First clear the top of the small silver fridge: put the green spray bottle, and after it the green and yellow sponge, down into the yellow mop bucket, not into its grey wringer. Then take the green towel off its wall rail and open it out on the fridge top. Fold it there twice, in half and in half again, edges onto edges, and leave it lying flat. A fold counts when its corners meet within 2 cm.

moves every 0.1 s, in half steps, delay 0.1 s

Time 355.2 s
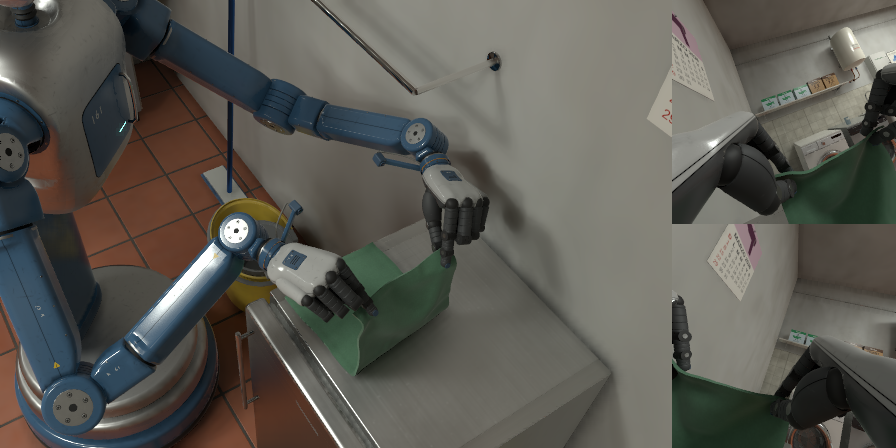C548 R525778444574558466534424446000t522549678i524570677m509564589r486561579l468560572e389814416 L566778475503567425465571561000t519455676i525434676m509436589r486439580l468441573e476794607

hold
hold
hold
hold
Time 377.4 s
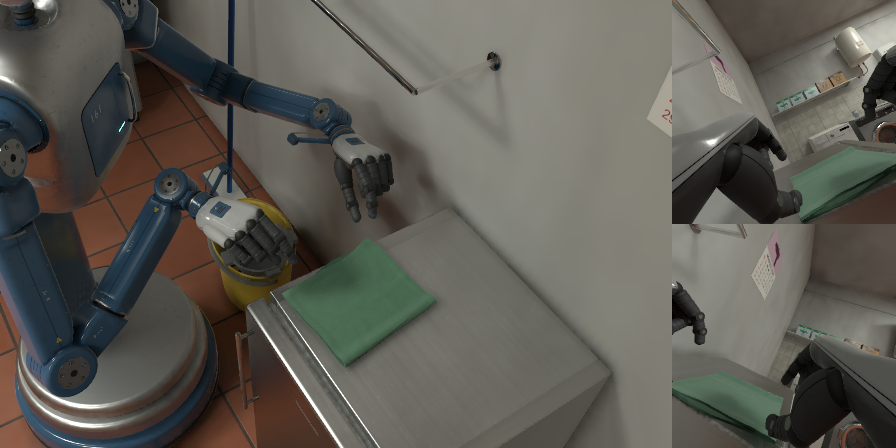C548 R483807496568565466544427448036t521527677i522606678m509562605r486557594l470555585e370837447 L528806530520562424462577552036t521473676i522394678m509438605r486443594l469444585e428820663

hold
hold
hold
R510498493498496504500 L498498497500498507500
R523500488497492507500 L499500491500496517500
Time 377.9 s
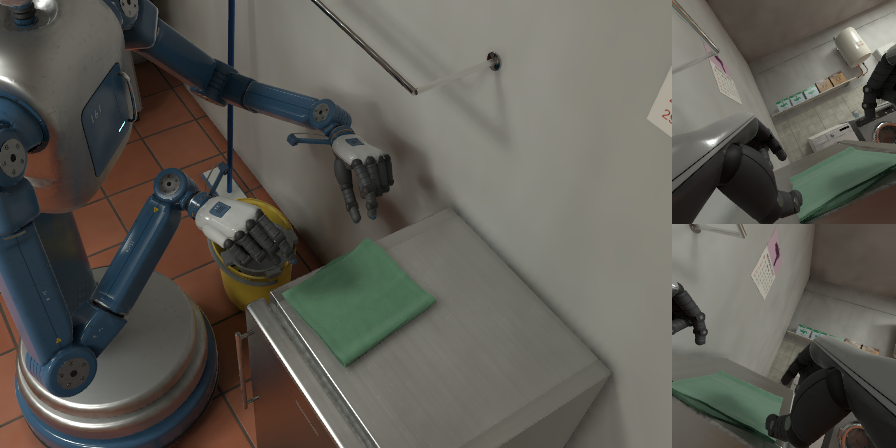C548 R483806496568565466544427448036t521527677i522606678m509562605r486557594l470555585e370837447 L528806530520562424462577552036t521473676i522394678m509438605r486443594l469444585e428820663

R540500481497486512500 L498500484500494527500
R548500478496484515500e532476459 L498502480500492534500
R552498477495482516500e538472453 L499502478501492539500
R552498477493480517500e538470453 L498502480501492539500
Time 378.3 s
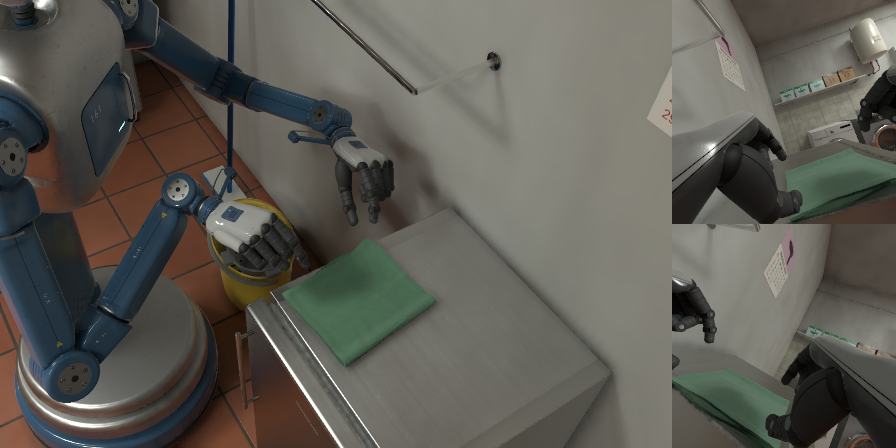C548 R490807493565570469554430453036t521527677i522606678m509562605r486557594l470555585e374834442 L528807527512565424448569551036t521473676i522394678m509438605r486443594l469444585e431819663

R554498479493480517500e537470456 L498502480501492539500
R552498477495480516500e536468454 L498502480500492537500
R555498477496478518500e536462451 L498502480500488537500
R556500475497476520500e536458447 L492504479501486536500
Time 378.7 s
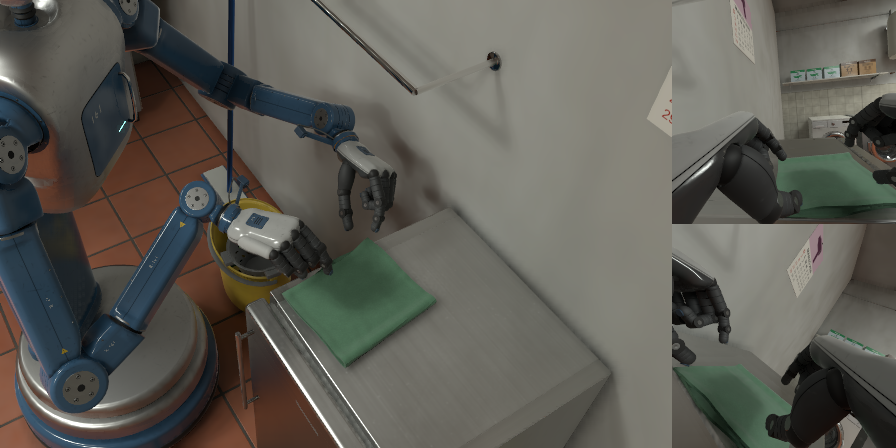C548 R501808489559576473568435465036t521527677i522606678m509562605r486557594l470555585e382828433 L527808523497565424428551547036t521473676i522393678m509438605r486443594l469444585e435819658

R556498475497474520500e535452443 L491502477502480533500
R554498473498470521500 L488504477505478531500
R552496473498468521500 L485504476505474528500
R549496472501466522500 L484504477508470524500
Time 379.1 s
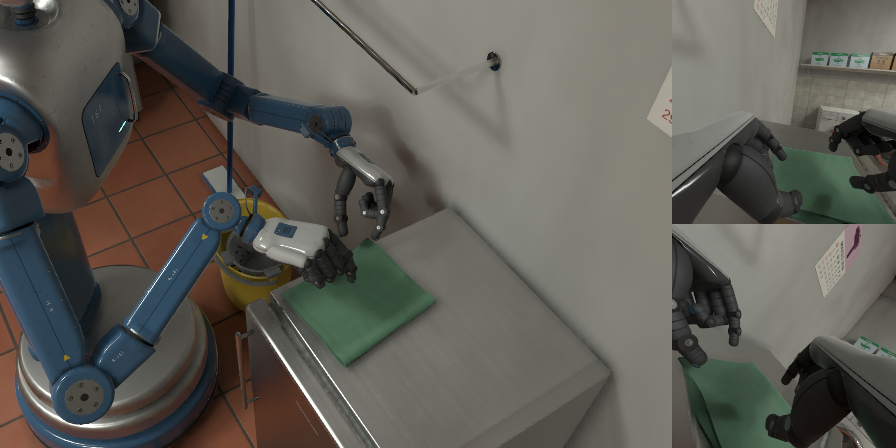C548 R513810484551584480582446480036t521527677i522606678m509562605r486557594l470555585e389819422 L526809518490564424412530538036t521473676i522393678m509438605r486443594l469444585e434824650

R546498474501466522500 L481504477508468519500
R543498474504466522500 L481502477509466516500
R540498474504466522500 L479502478511464515500
R537496476505466521500 L479502478513464511500
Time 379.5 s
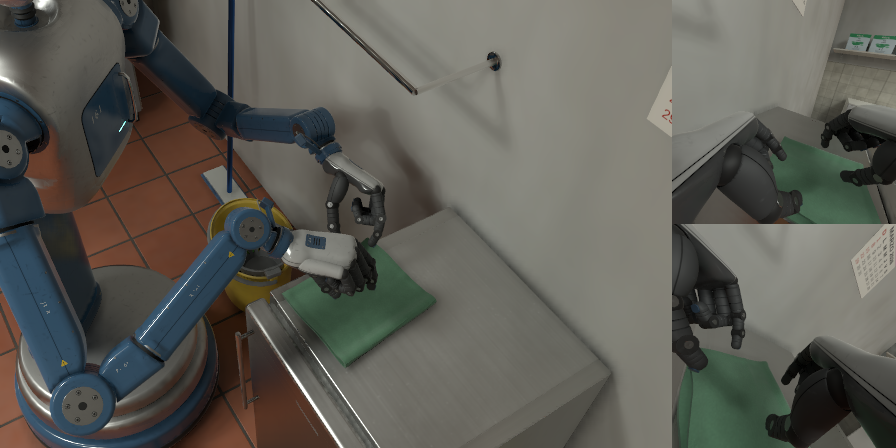C548 R522811479539591490592461500036t521527677i522606678m509562605r486557594l470555585e396807411 L523810514496566425403514518036t521473676i522393678m509438605r486443594l469444585e429831637

R535496477505466521500 L479500478513464508500
R534498478505466521500 L478502479513464508500e497512431
R535498480505466521500 L478500479514462509500e524496455
R535500480505468521500 L480500480516462508500e549482472
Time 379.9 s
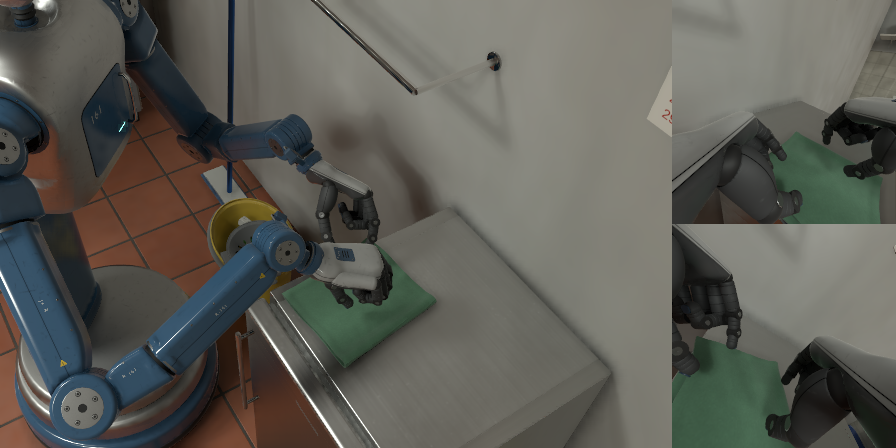C548 R529812474525597499595476522036t521527677i522606678m509562605r486557594l470555585e402795404 L520811510510571430400506492036t521473676i522393678m509438605r486443594l469444585e423836622

R536498481505468521500 L480500480516464508500e560474474
R536498481505468521500 L480502480514466509500e565470468
R536498481504468519500 L480502480514466509500e562472456
R534500483503470518500 L483502480513468508500e543480437
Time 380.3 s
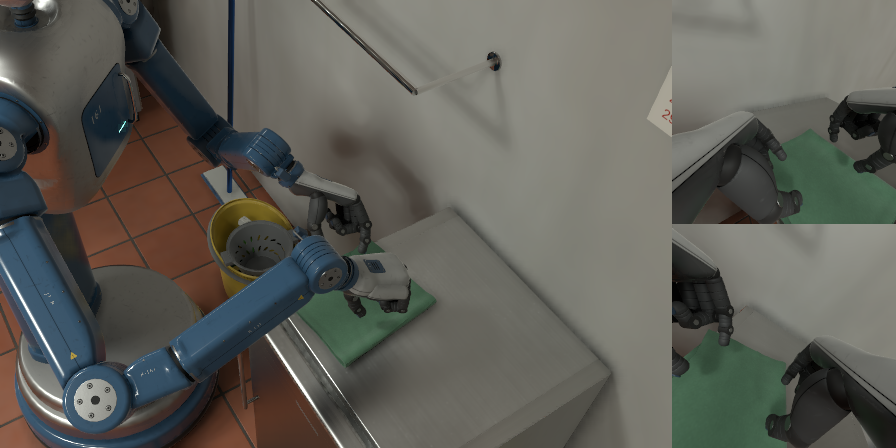C548 R536813471509600505590490543036t521527677i522606678m509562605r486557594l470555585e411785403 L517812506523577441406502466036t521473676i522393678m509438605r486443594l469444585e433832616

R528498487503476515500 L484500482510474507500e524488434
R519496492501482512500 L488500487507482507500e512490445
R508496497 L491498494506490505500
hold
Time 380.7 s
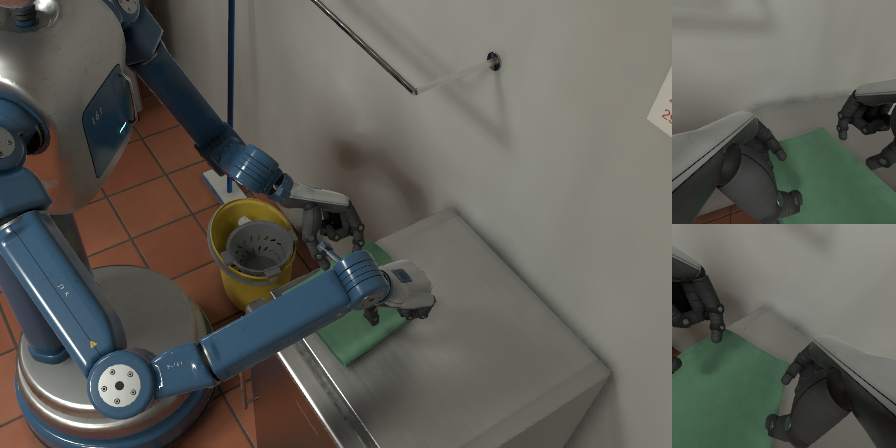C548 R541813467496600507581499558036t521527677i522606678m509562605r486557594l470555585e421780407 L515813503530582451414500448036t521473676i522393678m509438605r486443594l469444585e438830605

hold
R500496503500500500500
hold
hold
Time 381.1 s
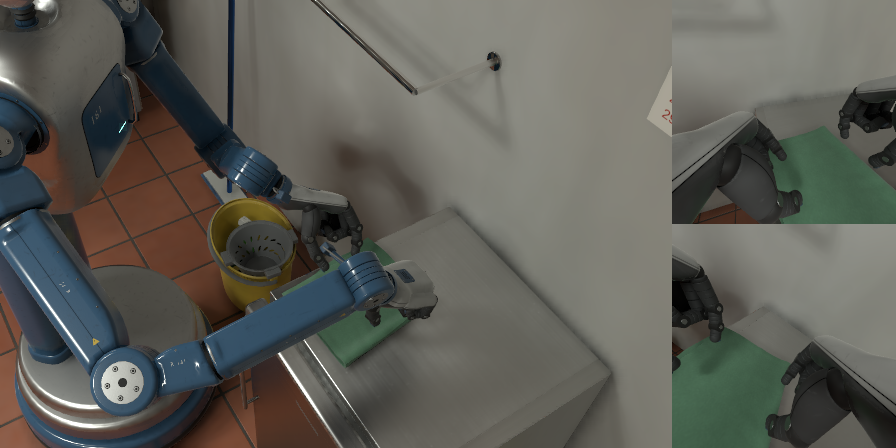C548 R541813467495600507581500559036t521527677i522606678m509562605r486557594l470555585e422779407 L514813503529583453415500447036t521473676i522393678m509438605r486443594l469444585e438829603

hold
hold
R498496504 L498498504
R497496507 L499498506
hold
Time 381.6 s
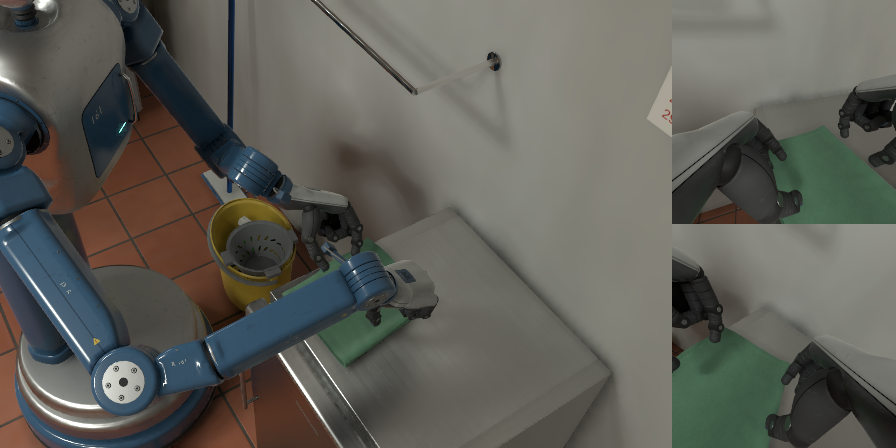C548 R541813467495600507581500559036t521527677i522606678m509562605r486557594l470555585e422779407 L514813503529583453415500447036t521473676i522393678m509438605r486443594l469444585e438829603

hold
hold
R498518501 L496518501
R498538501 L494538502499500498500
R497550502 L494550502
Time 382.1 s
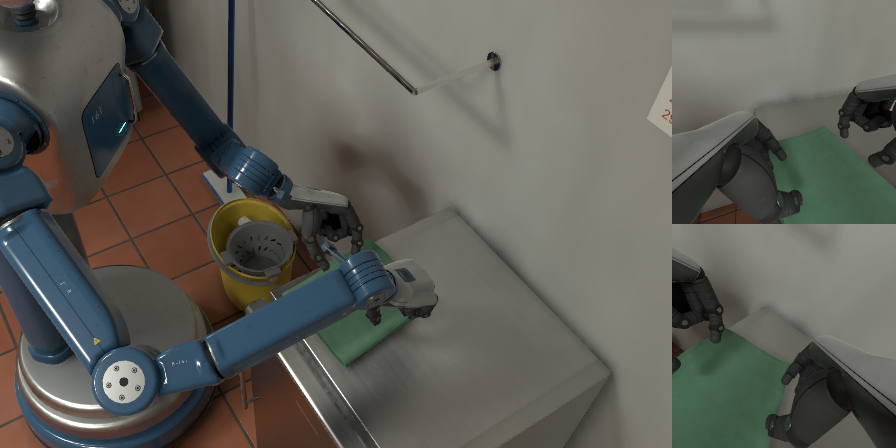C548 R541814467495600507581500559036t521527677i522606678m509562605r486557594l470555585e422780407 L514814503529583453415500447036t521473676i522393678m509438605r486443594l469444585e438830603

R497540502 L496544501
R497524502 L496524501
hold
hold
